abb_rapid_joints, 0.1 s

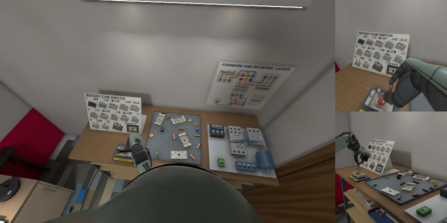R joints -41 -13 114 0 -53 47, 406 340 134, -5 54 -84, 100 9 0, 15, tips 20 32 149, 20 78 150, 9 54 78, -13 51 69. Torso joints 844. Base. Camera 103 16 953, 60 13 -79, 21 -98 0
MoveAbsJ [-40.9,-13.1,113.7,0.4,-52.6,46.7], vmax, fine, tool0;
g_MoveTo 14.5;
Set_thumb [19.6,32.1,148.8];
Set_index [20.5,77.9,149.6];
Set_middle [8.5,53.5,77.7];
Set_ring [-13.5,50.7,68.9];
Set_torso [843.8];
Set_base [0.0,0.0,0.0];

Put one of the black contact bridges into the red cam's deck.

MoveAbsJ [-42.1,-13.0,113.2,-0.6,-52.1,48.0], vmax, fine, tool0;
g_MoveTo 0.0;
Set_thumb [20.5,36.8,147.7];
Set_index [20.7,74.2,148.7];
Set_middle [8.5,52.6,80.4];
Set_ring [-13.5,50.2,71.0];
